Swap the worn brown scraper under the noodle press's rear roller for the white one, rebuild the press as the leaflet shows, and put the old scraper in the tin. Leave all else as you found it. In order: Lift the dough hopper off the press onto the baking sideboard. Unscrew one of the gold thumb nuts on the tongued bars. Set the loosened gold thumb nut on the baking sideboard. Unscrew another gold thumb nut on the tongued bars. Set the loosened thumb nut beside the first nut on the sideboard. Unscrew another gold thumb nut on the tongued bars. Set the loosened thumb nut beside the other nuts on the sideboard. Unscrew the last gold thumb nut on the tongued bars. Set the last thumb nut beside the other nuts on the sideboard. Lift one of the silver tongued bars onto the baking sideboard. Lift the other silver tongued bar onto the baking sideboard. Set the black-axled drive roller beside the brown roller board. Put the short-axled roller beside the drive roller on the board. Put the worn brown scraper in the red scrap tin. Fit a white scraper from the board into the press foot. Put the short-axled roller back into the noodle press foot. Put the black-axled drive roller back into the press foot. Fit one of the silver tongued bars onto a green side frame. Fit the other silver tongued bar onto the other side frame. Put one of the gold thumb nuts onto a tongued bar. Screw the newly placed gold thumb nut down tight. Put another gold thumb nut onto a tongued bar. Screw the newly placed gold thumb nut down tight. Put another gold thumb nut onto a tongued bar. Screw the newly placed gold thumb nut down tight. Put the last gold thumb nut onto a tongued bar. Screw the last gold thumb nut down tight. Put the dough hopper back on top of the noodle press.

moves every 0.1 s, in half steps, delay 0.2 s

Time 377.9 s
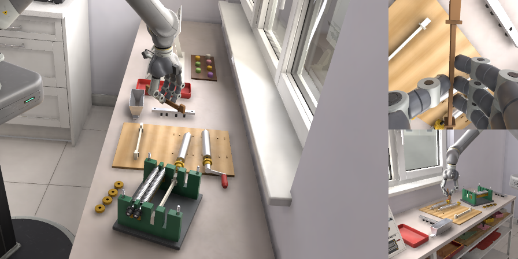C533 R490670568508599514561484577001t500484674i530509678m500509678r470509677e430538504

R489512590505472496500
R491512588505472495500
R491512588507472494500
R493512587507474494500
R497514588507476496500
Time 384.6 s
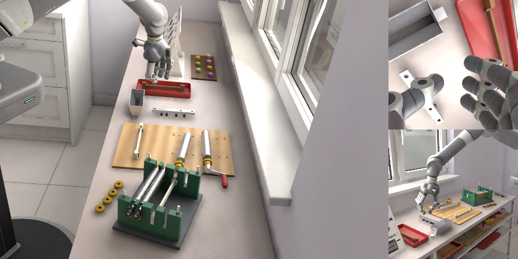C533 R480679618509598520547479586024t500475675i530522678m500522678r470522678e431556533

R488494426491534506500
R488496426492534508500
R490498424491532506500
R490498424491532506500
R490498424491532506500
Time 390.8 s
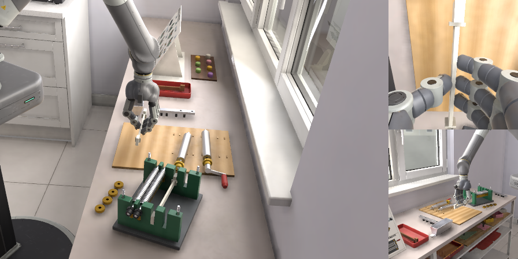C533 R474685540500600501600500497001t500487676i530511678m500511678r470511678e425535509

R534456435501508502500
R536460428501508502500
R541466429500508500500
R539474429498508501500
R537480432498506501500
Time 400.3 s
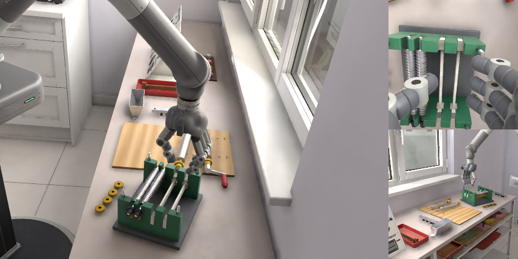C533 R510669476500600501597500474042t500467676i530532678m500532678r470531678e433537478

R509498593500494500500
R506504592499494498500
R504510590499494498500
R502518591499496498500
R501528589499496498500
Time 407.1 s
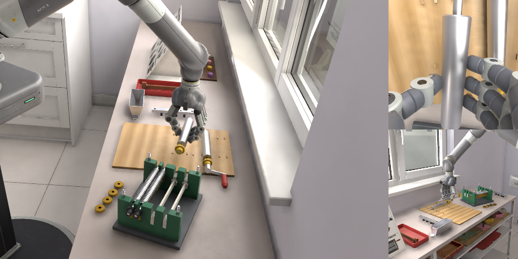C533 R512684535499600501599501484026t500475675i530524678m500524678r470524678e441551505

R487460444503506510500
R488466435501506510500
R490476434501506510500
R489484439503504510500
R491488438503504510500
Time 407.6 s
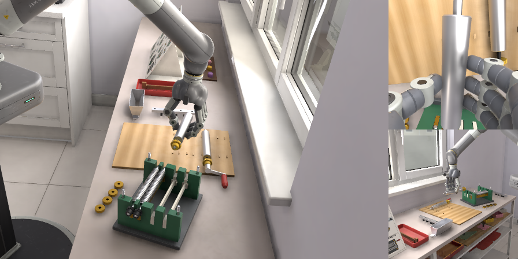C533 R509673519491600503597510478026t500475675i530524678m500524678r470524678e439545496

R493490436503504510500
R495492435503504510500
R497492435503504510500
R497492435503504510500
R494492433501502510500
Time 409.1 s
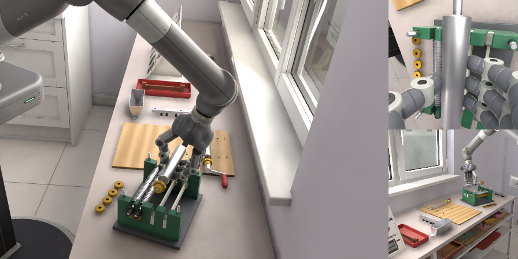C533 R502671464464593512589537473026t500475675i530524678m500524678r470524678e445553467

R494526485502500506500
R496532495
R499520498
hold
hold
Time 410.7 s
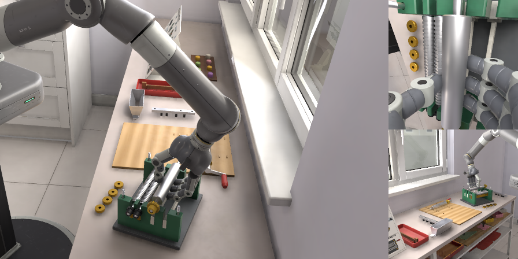C533 R500681458460591513587542474026t500475675i530524678m500524678r470524678e449561464

R498506501
R500506500
R500506500
R500506500
R500506500
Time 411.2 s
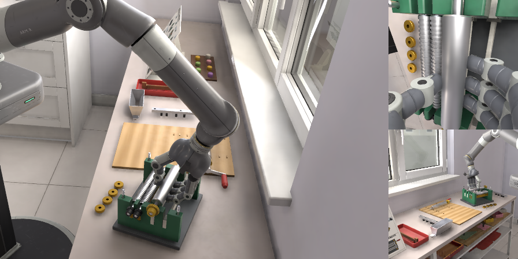C533 R500683459460590513587543474026t500475675i530524678m500524678r470524678e450563464

R500506500
R500506500
R500506500
R500506500
R500506500
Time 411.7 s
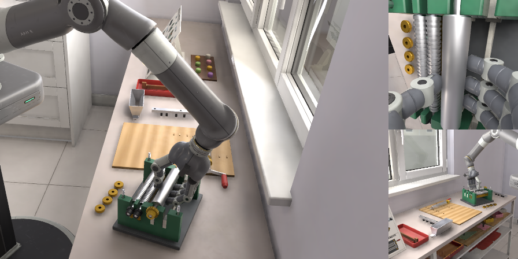C533 R500686459460591513587542473026t500475676i530524678m500524678r470523678e451564464

R500506500
R500506500
R500508500
R500496500
hold
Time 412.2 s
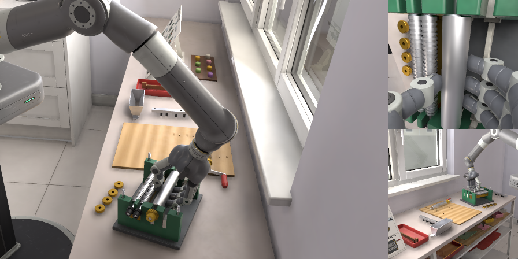C533 R500688459460590513586543473025t500475675i530523678m500523678r470523678e451565464

hold
hold
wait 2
Rt500516494i500490497m500490497r500491497
Rt500507498i500496499m500496499r500496499
Rt500499500i500501500m500501500r500501500
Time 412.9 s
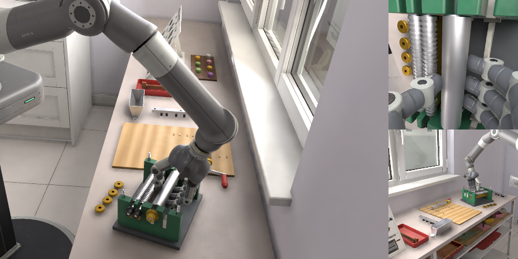C533 R500688459460591513587542473026t500475675i530524678m500524678r470524678e451565464

R502496499t500498500i500502500m500502500r500502500
Rt500497500i500502500m500502500r500502500
hold
hold
hold
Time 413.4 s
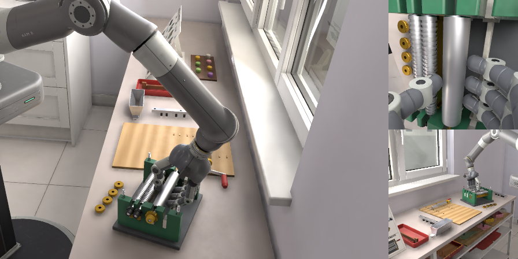C533 R501687459460591513587542474031t500472676i530526678m500526678r470526678e451565464

hold
hold
R499496498t500495500i500505500m500505500r500505500
R499492498
R498486501
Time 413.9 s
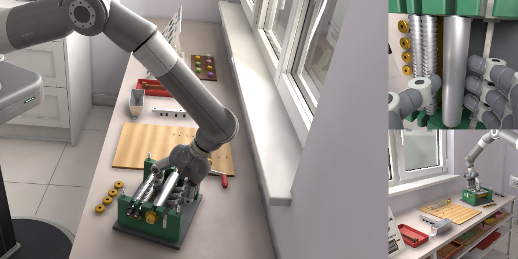C533 R501687458460591513587542474033t500471676i530527678m500527678r470527678e451565464

R498484501
R500478500
R500472500
R500464500
R498462501
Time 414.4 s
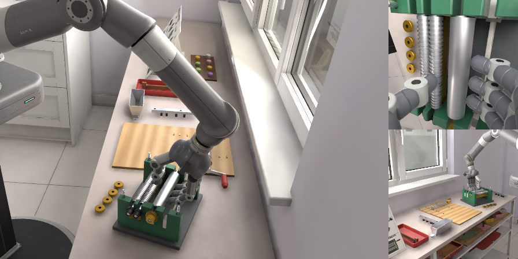C533 R500681458460591513587542474041t500467676i530531678m500531678r470531678e449561464

R500474500
hold
hold
hold
R500484516499500496500
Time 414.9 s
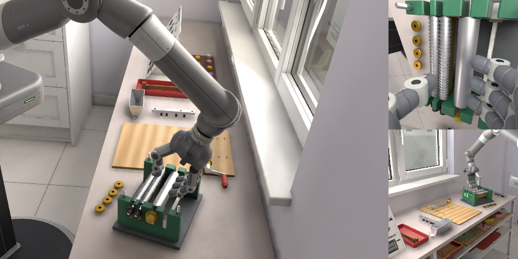C533 R500676458460591513587542474042t500467676i530531678m500531678r470531678e448558465

R501470535498498492500
R506464554497494488500
R512470567496492485500
R520482575495490483500
R527494578496490485500
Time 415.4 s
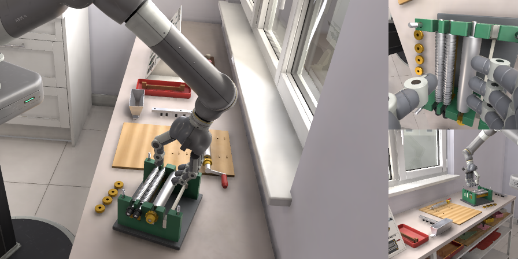C533 R502670469467594510591534476042t500467676i530531678m500531678r470531678e443550471

R536502579496490485500
R542504580498490484500
R543502582498490484500
R542504580498490484500
R540508578498490484500
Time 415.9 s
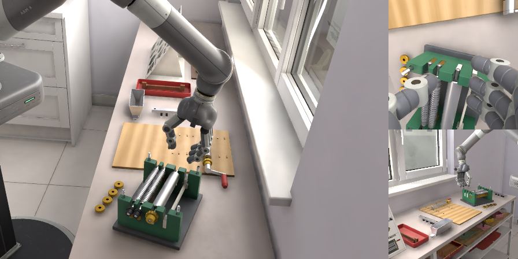C533 R513670494482598504597518485042t500467676i530531678m500531678r470531678e443548482

R540510578498490484500
R536514579498490486500
R534522580499492488500
R534532580499492488500
R534536578501492487500
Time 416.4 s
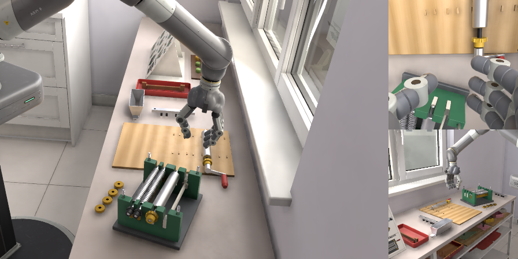C533 R523674514493600501600507493042t500467676i530531678m500531678r470531678e445553494

R530540571501492487500
R526546564501492489500
R523556554500494492500
R522564542
R516558527
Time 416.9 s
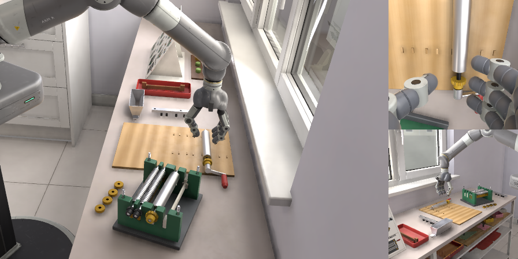C533 R531686533502600500600498500042t500467676i530531678m500531678r470531678e450565504

R510546514
R505524505
R501508502
hold
hold
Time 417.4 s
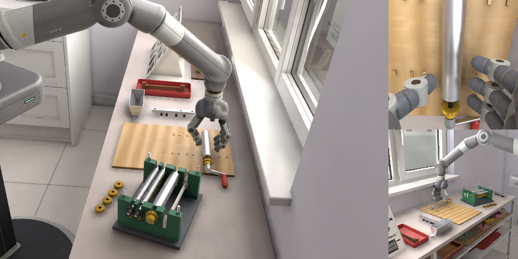C533 R533696537503600500600497500042t500467676i530531678m500531678r470531678e453575508

hold
hold
R498518499t500501500i500499500m500499500r500499500
R498534499500498500500
R499526498
hold
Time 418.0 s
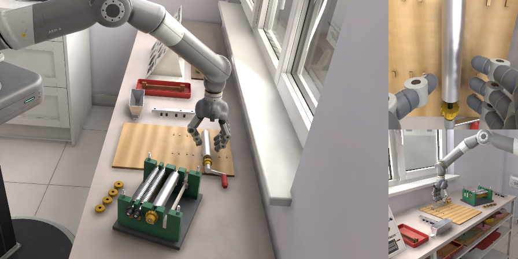C533 R533699537503600500600497501041t500467676i530531678m500531678r470531678e454577508

hold
hold
R500502500
R498506501
R498508501
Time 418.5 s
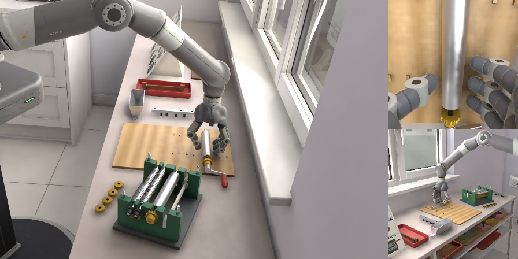C533 R533701537503600500600497501040t500467676i530531678m500531678r470531678e454577508

R498510501
R498512501
R498512501
R500510500
hold
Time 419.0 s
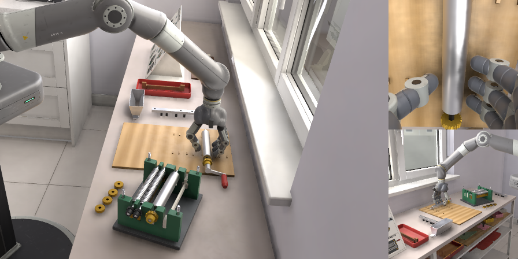C533 R533704537503600500600497501040t500467676i530531678m500531678r470531678e454579508

hold
hold
Rt500504500i500495500m500496500r500496500
Rt500505500i500494500m500495500r500495500
Ri500494500m500495500r500495500
Rt500505500i500494500m500495500r500495500
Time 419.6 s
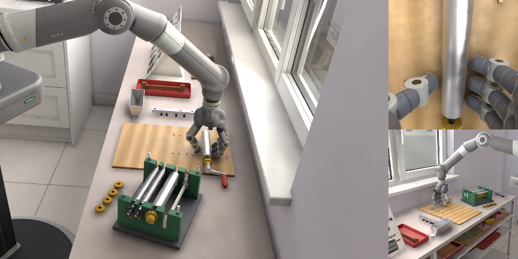C533 R533705537503600500600497501035t500470676i530527678m500528678r470528678e454579508

Rt500505500i500499500m500495500r500495500
Rm500499500r500499500
Rt500507498i500494498m500496499r500496499
Rt500515494i500489496m500492497r500492497
Rt500522490i500485495m500487495r500487495
Rt500521491m500488496
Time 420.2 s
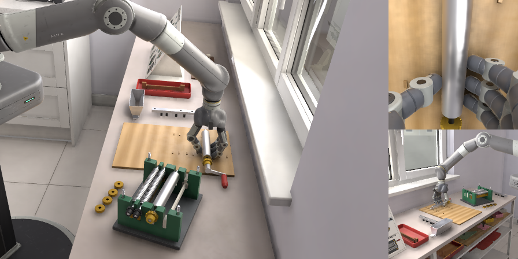C533 R533705537503600500600497501028t500474676i530525678m500525678r470525678e454579508

Rt500521492i500486496m500487496r500487496
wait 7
R498498501
hold
hold
R498490499
R498482499
R500476500
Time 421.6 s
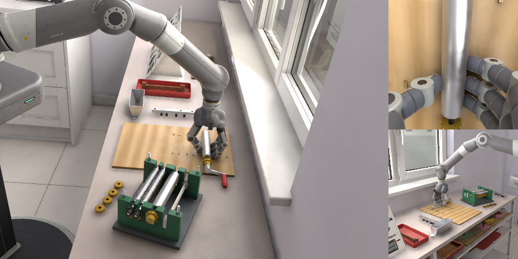C533 R532704537503600501600497501026t500475675i530524678m500524678r470524678e454579508

R500476500
R500474500
R499476498
R499484498
hold
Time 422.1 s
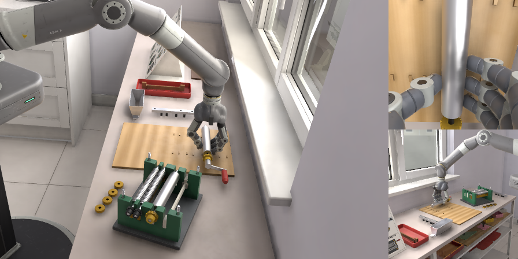C533 R532699537503600501600497501026t500475675i530523678m500524678r470524678e453575508

hold
hold
R500480500
R500464500
R498446499501500498500
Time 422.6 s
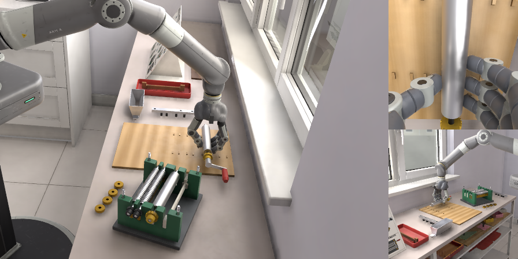C533 R533697537503600500600497501026t500475675i530523678m500524678r470524678e453574508

R495436497502502499500
R495432495500504500500
R494434493
R492430488501506502500
R492426479501508504500
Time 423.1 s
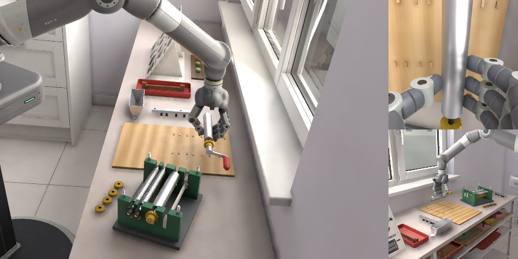C533 R532682536504600501600496500026t500475675i530523678m500524678r470524678e449563506

R490432472499508504500
R487446468499508504500
R487464466500508506500
R487478460502508506500
R484488450502508506500
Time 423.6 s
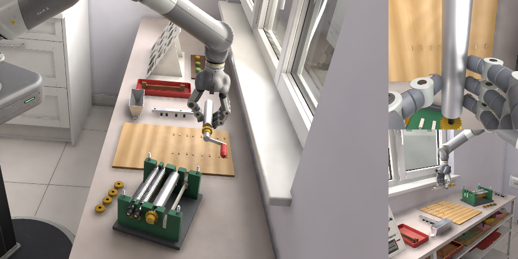C533 R529666529500600501600500492026t500475675i530523678m500524678r470524678e444553501

R481490445500508506500
R479490439500508506500
R481492437501506504500
R480492433501506504500
R477492432500508506500
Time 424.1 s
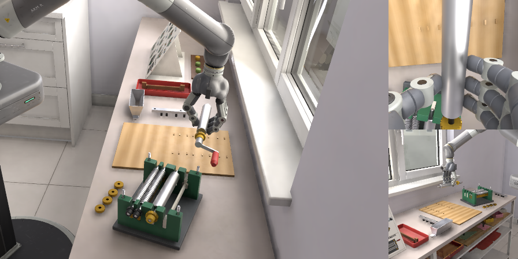C533 R524664513496600502599505485026t500475675i530523678m500524678r470524678e442548494

R479492429500508506500
R479494429502506506500
R480496433502506508500
R480496435502506508500
R480498433501504510500
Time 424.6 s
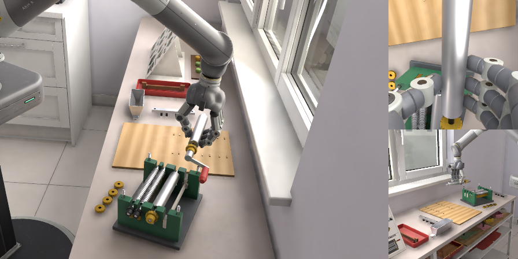C533 R518664494490599504597511478026t500475675i530523678m500524678r470524678e440545484

R479500431501504512500
R481500429503504512500
R481500429503504512500
R480500433503504512500
R481502439503504512500
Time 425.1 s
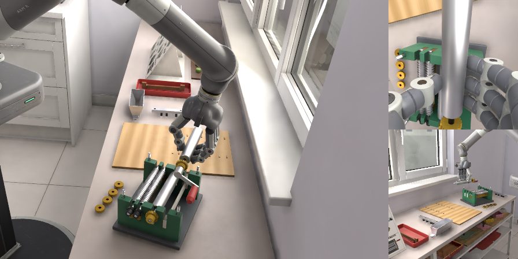C533 R513664475480598507594521475026t500475675i530523678m500524678r470524678e442547475

R487500444503504512500
R487502452504504514500
R489502459504502515500
R491504467505500517500
R494506471505500517500
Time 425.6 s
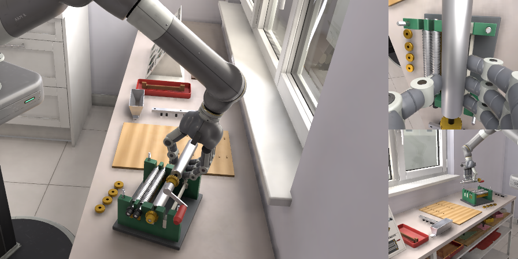C533 R508665460467594512590535473026t500475675i530523678m500524678r470524678e445553467

R495510472505500519500
R495512474505500519500
R496516476505500519500
R495518481505500519500
R498520484507500519500
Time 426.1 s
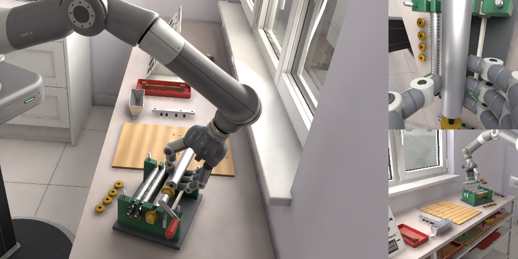C533 R507668453452586516582551475026t500475675i530523678m500524678r470524678e453569462

R501528487507500519500
R499534488505500517500
R500532492504500515500
R501524496503500510500
R500514500502500506500
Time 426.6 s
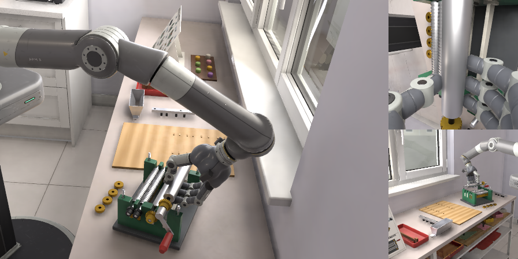C533 R507676449438576520573565478026t500475675i530523678m500524678r470524678e459594459

hold
hold
hold
R500500500
R501502502
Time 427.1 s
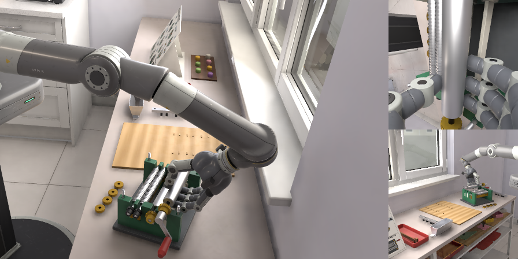C533 R507678449436574521571567479026t500475675i530523678m500524678r470524678e459600459

R501504502
R501504502
R498506501
R500506500
R500506500
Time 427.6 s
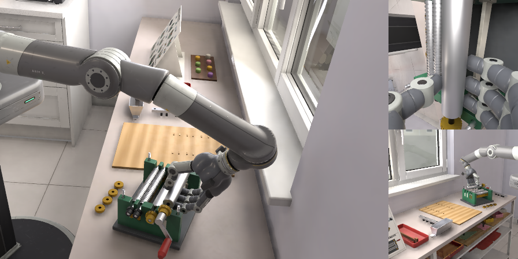C533 R507680450436574521571567479026t500475675i530523678m500524678r470524678e459601459

R500506500
R500506500
R500506500
R500506500
R500504500
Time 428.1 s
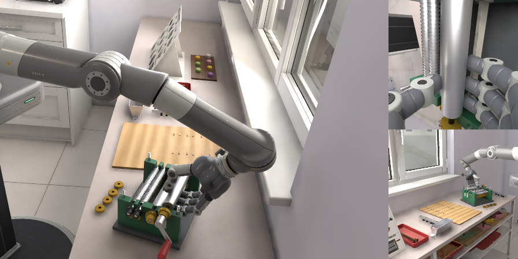C533 R507683450436574521571567479026t500475675i530523678m500524678r470524678e459604459

R500504500
R498506501
R498506501
R500506500
R500506500
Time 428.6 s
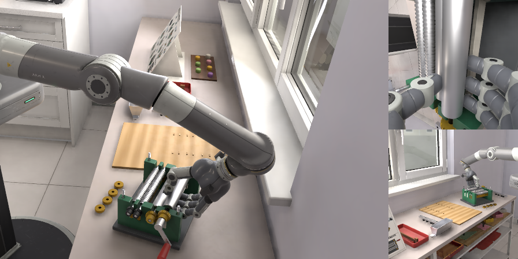C533 R507685450436574521571567479026t500475675i530523678m500524678r470524678e460605459

R500506500
R498506501
R498506501
R500506500
R500496500
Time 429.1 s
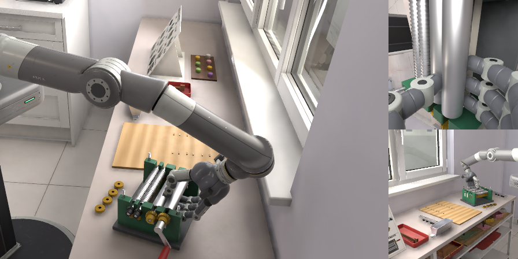C533 R507687450436574521571567479026t500475675i530523678m500524678r470524678e459608459

hold
hold
hold
hold
hold
R498498501t500512496i500492498m500493498r500493498
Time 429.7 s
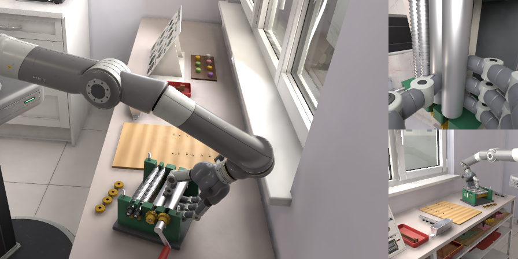C533 R507687450436574521571567479026t500475675i530523678m500524678r470524678e459608459

Rt500501500i500499500m500499500r500499500
Rt500499500i500501500m500501500r500501500
Rt500497500i500502500m500502500r500502500
hold
Rr500500499
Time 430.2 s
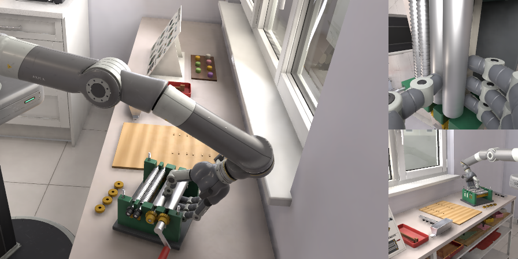C533 R507687450436574521571567479030t500474676i530526679m500527679r470528679e459607459

Ri500500499m500499499
Ri500499499
Rr500498499
hold
Rm500498499
Rr500497499
hold
Rt500493500i500506499m500505499r500504499
Ri500507499m500506499r500505499
Rm500506500r500505500
Ri500503500m500503501
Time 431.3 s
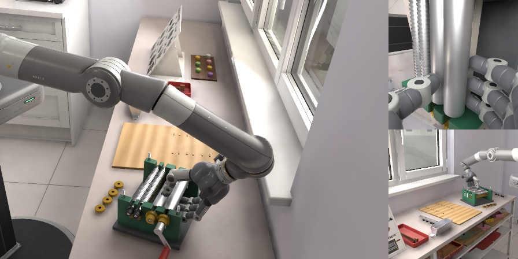C533 R506687450436574521571567479042t500467676i530532678m500532677r470532677e459607459

Rt500498500r500501501
Ri500500501
Rm500499500
Ri500499500
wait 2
R503496497t500498500i500502500m500502500r500502500
R509492495
R513488494499500498500
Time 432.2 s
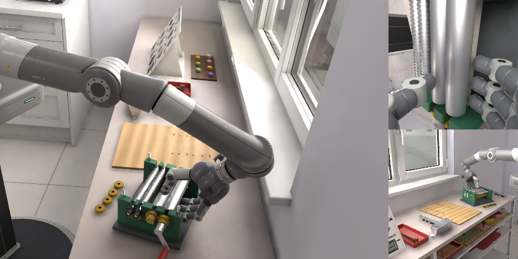C533 R507687450436574521571567479046t500464676i530533678m500534678r470534678e459608459

R513482494e497544497
R519474493498500494500e495542495
R528468495497500488500e499502498
R520474497
R506492500499500496500
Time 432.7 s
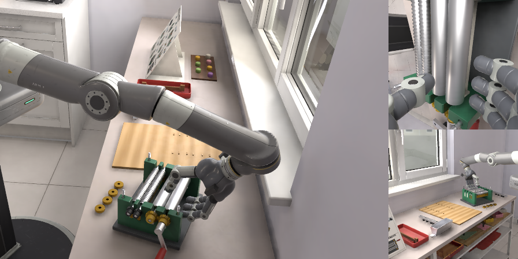C533 R512682448440577520574564478049t500463676i530535678m500536678r470535678e459615458

hold
hold
hold
hold
Re501480504
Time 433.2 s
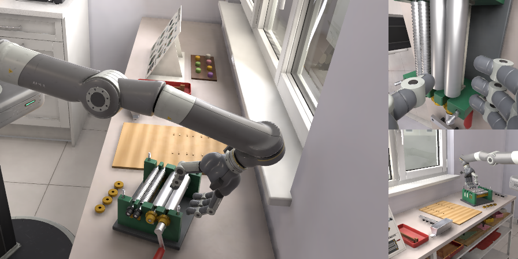C533 R513679448442579519576561477050t500463676i530535678m500536678r470536678e459615459

hold
Rt500502500i500498500m500498500r500497500
R496496493t500504500i500495500m500495500r500495500e502470501
R496484495499498496500r500495500
R495482504498498492500t500504500i500495500m500495500r500495500
